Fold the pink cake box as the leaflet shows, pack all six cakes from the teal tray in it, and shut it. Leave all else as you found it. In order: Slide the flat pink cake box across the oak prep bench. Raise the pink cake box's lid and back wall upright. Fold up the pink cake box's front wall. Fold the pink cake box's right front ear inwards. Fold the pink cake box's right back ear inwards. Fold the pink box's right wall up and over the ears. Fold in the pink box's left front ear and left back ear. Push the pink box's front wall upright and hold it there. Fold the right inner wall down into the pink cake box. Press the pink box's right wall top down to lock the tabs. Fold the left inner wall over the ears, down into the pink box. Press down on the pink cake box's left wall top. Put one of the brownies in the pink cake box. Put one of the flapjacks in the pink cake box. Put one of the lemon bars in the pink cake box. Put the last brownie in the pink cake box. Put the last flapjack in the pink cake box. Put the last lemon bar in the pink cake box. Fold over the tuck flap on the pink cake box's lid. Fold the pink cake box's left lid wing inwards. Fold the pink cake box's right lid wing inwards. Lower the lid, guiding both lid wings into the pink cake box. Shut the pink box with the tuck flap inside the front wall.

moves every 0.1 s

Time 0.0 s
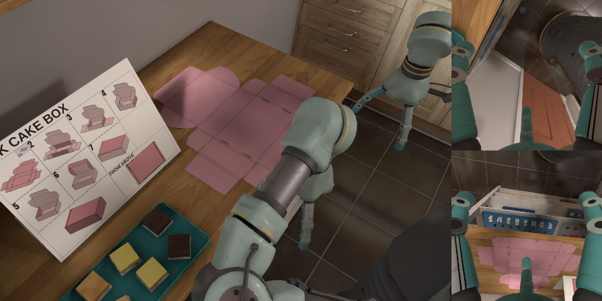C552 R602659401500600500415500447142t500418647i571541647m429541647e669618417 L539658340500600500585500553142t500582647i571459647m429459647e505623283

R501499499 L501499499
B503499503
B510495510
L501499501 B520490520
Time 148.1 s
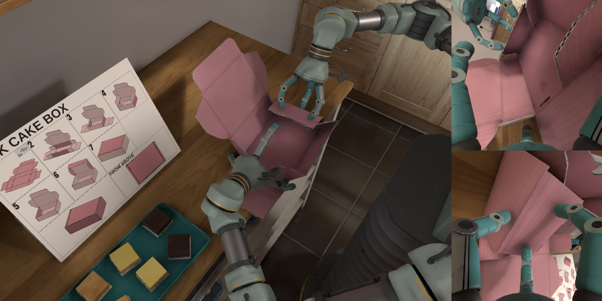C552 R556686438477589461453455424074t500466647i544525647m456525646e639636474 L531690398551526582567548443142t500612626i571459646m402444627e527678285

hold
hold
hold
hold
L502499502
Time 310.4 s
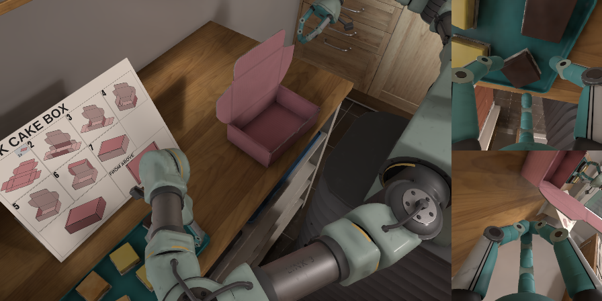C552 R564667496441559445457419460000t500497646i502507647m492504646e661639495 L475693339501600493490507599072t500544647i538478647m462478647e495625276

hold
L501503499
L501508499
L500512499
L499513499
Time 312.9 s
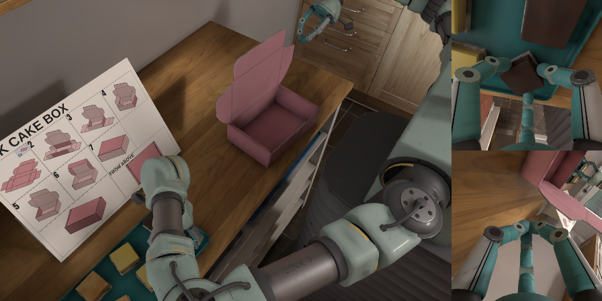C552 R564667496441559445457419460000t500497646i502507647m492504646e661639495 L474698339501600494490507599046t500524645i531486646m469485646e494627276

L501486501
L503476503500503500500
L505470505500507500500
L508468507500511500500
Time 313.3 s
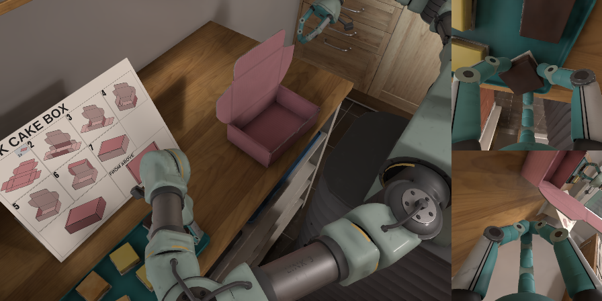C552 R564667496441559445457419460000t500497646i502507647m492504646e661639495 L475694340501600494492507599046t500524645i531486646m469485646e495625277

L509471510500514500500
L510477513500518500500
L511482515500521500500
L512485517500523500500
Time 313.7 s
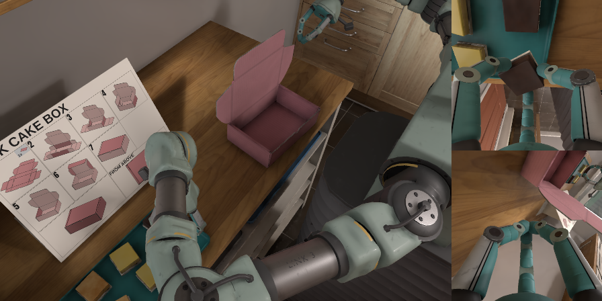C552 R564667496441559445457419460000t500497646i502507647m492504646e661639495 L478685344499600494511506599046t500524645i531486646m469485646e494621279

L512487518500524500500
L513488519500525500500
L513490520500525500500
L513492521500524500500
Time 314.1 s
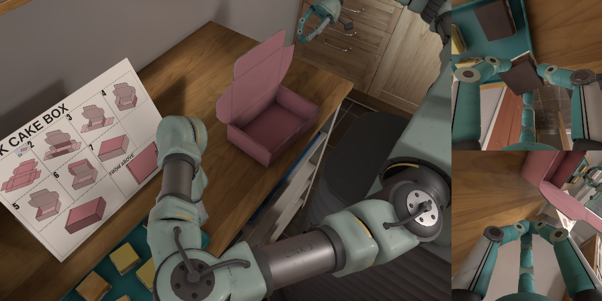C552 R564667496441559445457419460000t500497646i502507647m492504646e661639495 L481681350498600494537507593046t500524645i531486646m469485646e492618284

L514493522500524500500e494488523
L514493522500524500500
L515494521500524500500
L515494520500524500500
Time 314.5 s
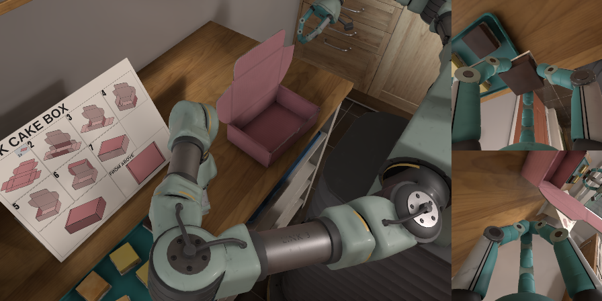C552 R564668496441559445457419460000t500497646i502507647m492504646e661639495 L485679358496600494561507579046t500524645i531486646m469485646e490614291

L514495519500524500500
L513495519501525501500i491501498
L512496518501524501500
L512496517500524501500
